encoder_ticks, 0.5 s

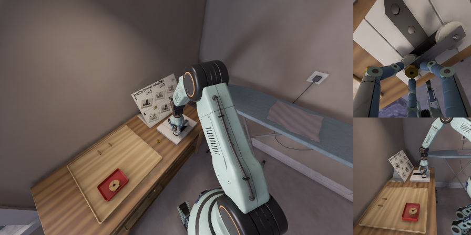R joints 4 42 98 1 33 131, 505 -40 82, 0 0 -100, -71 -70 0, 40, tips 0 -28 146, 24 14 147, -24 14 147. Torso joints 282. Base. Camera 43 177 790, 60 -27 -75, -42 -91 0
2096,2525,3159,2058,2420,3534,40,0,-28,146,24,14,147,-24,14,147,282,0,0,2048

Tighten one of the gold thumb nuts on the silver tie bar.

2095,2527,3157,2055,2424,2844,40,0,-29,146,25,15,147,-24,14,147,282,0,0,2048
